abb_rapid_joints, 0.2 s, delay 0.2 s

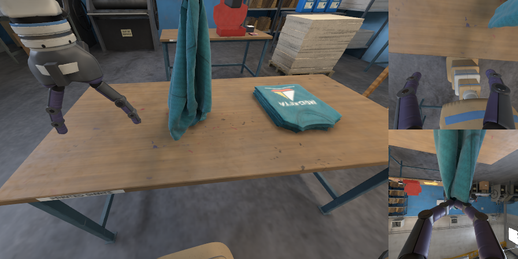R joints 157 16 -105 91 -67 -1 72, 532 -121 465, 91 12 -40, -13 99 0, 0, tips 0 -6 147, 0 9 148. L joints 146 3 -116 78 -84 55 -114, 389 127 250, 0 0 -100, 0 -100 0, 126, tips 0 75 146, 0 -74 147. Torso joints 380. Base. Head -13 43. Camera 115 -18 454, 71 -16 -69, -22 -98 0
T_ROB_R: MoveAbsJ [157.1,16.0,-105.5,91.0,-67.3,-1.3,72.1], vmax, fine, tool0;
T_ROB_R: g_MoveTo 0.0;
T_ROB_R: Set_thumb [0.0,-5.7,147.1];
T_ROB_R: Set_index [0.0,8.8,147.9];
T_ROB_L: MoveAbsJ [146.1,3.0,-115.5,78.4,-83.9,55.0,-114.0], vmax, fine, tool0;
T_ROB_L: g_MoveTo 126.1;
T_ROB_L: Set_thumb [0.0,74.6,146.0];
T_ROB_L: Set_index [0.0,-74.1,146.5];
Set_torso [380.0];
Set_base [0.0,0.0,0.0];
Set_head [-12.7,43.2];

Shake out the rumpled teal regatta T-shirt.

T_ROB_R: MoveAbsJ [158.0,15.2,-104.9,86.1,-66.4,-1.8,68.2], vmax, fine, tool0;
T_ROB_R: Set_thumb [0.0,21.6,130.4];
T_ROB_R: Set_index [0.0,-30.0,122.2];
